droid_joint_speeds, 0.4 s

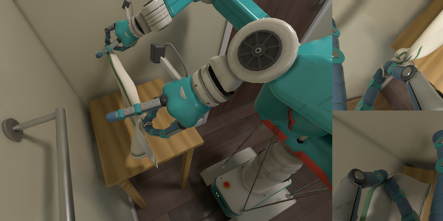R joints 128 89 -116 103 57 -71 -95, 575 -526 1080, 66 -56 -51, -37 34 -86, 0, tips 0 -9 122, 75 0 122, 0 3 118, -75 0 122. L joints 125 20 -78 64 -96 66 -18, 575 -123 1117, 65 -32 -69, -20 -95 25, 0, tips 0 4 124, 82 0 119, 0 -10 124, -75 0 122. Torso joints 316. Camera 613 60 1383, -24 -58 -78, -91 42 -3

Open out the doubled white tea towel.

[0.00, 0.00, 0.00, 0.00, 0.00, 0.00, 0.00, 1.00, 0.000, 0.000, 0.000, 0.000, 0.000, 0.000, 0.000, 0.001, 0.002, 0.000, 0.000, 0.000, 0.00, 0.00, 0.00, 0.00, 0.00, 0.00, 0.00, 1.00, 0.000, 0.000, 0.000, 0.000, 0.000, 0.000, 0.000, 0.000, 0.000, 0.000, 0.000, 0.000, 0.000]
